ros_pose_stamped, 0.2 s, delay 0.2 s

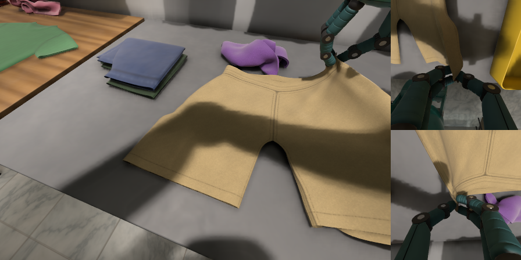R 559 -126 866, 13 0 -99, 1 100 0, 0, tips 0 -8 144, 12 8 146, -12 8 145. L 274 -197 888, 0 0 -100, 0 -100 0, 0, tips 0 7 143, 12 -8 145, -12 -9 146. Base. Head 20 52. Camera 179 26 1026, 58 21 -79, 34 -94 0
right_pose: {position: {x: 0.5593, y: -0.1264, z: 0.8658}, orientation: {x: 0.004, y: 0.998, z: 0.001, w: 0.065}}
right_gripper: {position: 0.0000}
right_thumb: {thumb_x: 0.0000, thumb_y: -0.0077, thumb_z: 0.1440}
right_index: {index_x: 0.0115, index_y: 0.0085, index_z: 0.1460}
right_middle: {middle_x: -0.0115, middle_y: 0.0085, middle_z: 0.1452}
left_pose: {position: {x: 0.2736, y: -0.1968, z: 0.8884}, orientation: {x: -1.000, y: 0.002, z: 0.002, w: 0.002}}
left_gripper: {position: 0.0000}
left_thumb: {thumb_x: 0.0000, thumb_y: 0.0075, thumb_z: 0.1430}
left_index: {index_x: 0.0115, index_y: -0.0080, index_z: 0.1448}
left_middle: {middle_x: -0.0115, middle_y: -0.0088, middle_z: 0.1455}
base: {forward: 0.0000, left: 0.0000, turn_left: 0.000}
head: {pan: 0.349, tilt: 0.907}

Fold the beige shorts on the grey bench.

right_pose: {position: {x: 0.5590, y: -0.1416, z: 0.8432}, orientation: {x: 0.004, y: 0.999, z: -0.002, w: 0.047}}
right_thumb: {thumb_x: 0.0000, thumb_y: -0.0015, thumb_z: 0.1413}
right_index: {index_x: 0.0115, index_y: 0.0026, index_z: 0.1438}
right_middle: {middle_x: -0.0115, middle_y: 0.0036, middle_z: 0.1433}
left_pose: {position: {x: 0.2727, y: -0.2197, z: 0.8579}, orientation: {x: -1.000, y: 0.002, z: 0.001, w: 0.000}}
left_thumb: {thumb_x: 0.0000, thumb_y: 0.0028, thumb_z: 0.1410}
left_index: {index_x: 0.0115, index_y: -0.0050, index_z: 0.1437}
left_middle: {middle_x: -0.0115, middle_y: -0.0044, middle_z: 0.1442}
base: {forward: -0.0001, left: 0.0000, turn_left: 0.000}
head: {pan: 0.347, tilt: 0.907}
